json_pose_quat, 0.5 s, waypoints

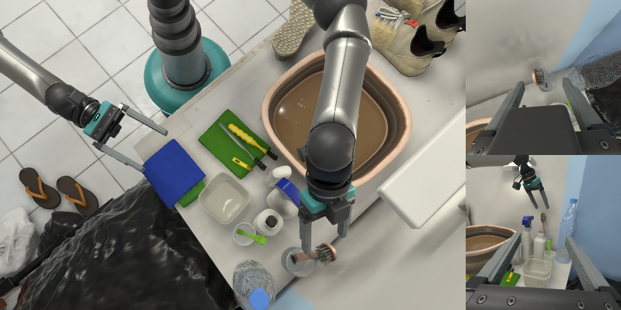R 466 42 250, 44 90 5, 90 -44 0, 78. L 624 395 285, 56 17 -81, 44 -89 12, 66. Camera 629 222 963, -22 -1 -98, -7 100 0
{"right": {"position": [0.466, 0.042, 0.250], "rotation": [0.384, -0.583, -0.366, -0.615], "gripper": 0.078}, "left": {"position": [0.624, 0.395, 0.285], "rotation": [0.015, -0.921, -0.236, -0.309], "gripper": 0.066}}

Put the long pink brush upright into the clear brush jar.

{"right": {"rotation": [0.383, -0.583, -0.364, -0.617]}, "left": {"position": [0.603, 0.388, 0.336], "rotation": [0.015, -0.922, -0.235, -0.308], "gripper": 0.079}}
